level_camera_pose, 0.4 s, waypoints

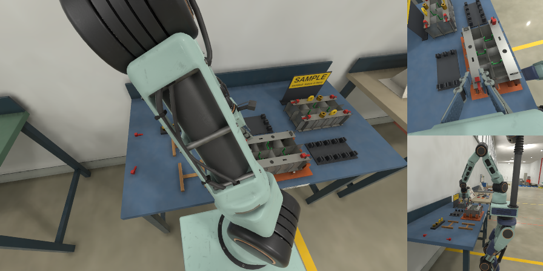R 178 565 427, 56 82 10, 19 0 -98, 24. Base. Camera 729, 0 81 59, 100 0 0
R545641357556582510519500402024 B500500500

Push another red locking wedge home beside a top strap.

R545641357556582511519500402024 B497503500
